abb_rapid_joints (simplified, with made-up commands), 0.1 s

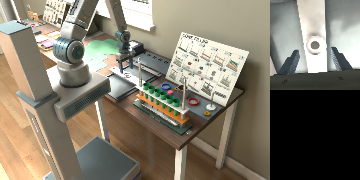R joints -6 39 -5 131 15 11 85, 429 14 82, 0 0 -100, -99 12 0, 67. Torso joints 540. Base. Camera -469 -913 832, 59 57 -58, 66 -75 -7
MoveAbsJ [-6.4,38.9,-4.6,130.7,14.9,10.7,84.7], v10, fine, tool0;
g_MoveTo 67.1;
Set_torso [540.4];
Set_base [0.0,0.0,0.0];

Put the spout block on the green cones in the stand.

MoveAbsJ [-6.1,39.9,-4.3,130.4,15.0,10.0,84.5], v40, fine, tool0;
Set_base [0.0,-0.1,0.0];
